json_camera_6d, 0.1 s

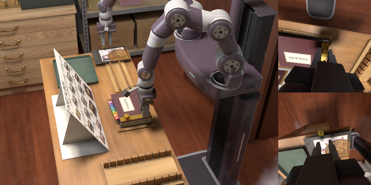R -174 -269 2239, -1 78 62, 96 -16 22, 28. L 24 84 1799, -1 78 63, 23 61 -76, 23. Base. Camera 2129, 2 -78 -63
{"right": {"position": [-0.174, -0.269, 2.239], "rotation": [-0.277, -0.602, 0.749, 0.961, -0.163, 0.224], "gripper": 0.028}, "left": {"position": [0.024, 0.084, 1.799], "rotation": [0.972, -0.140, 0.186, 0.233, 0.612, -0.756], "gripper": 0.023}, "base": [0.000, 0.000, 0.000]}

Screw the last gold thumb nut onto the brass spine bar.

{"right": {"position": [-0.174, -0.269, 2.239], "rotation": [-0.279, -0.601, 0.749, 0.960, -0.164, 0.226], "gripper": 0.028}, "left": {"position": [0.023, 0.083, 1.798], "rotation": [0.973, -0.140, 0.186, 0.233, 0.611, -0.756], "gripper": 0.033}, "base": [0.000, 0.000, 0.000]}
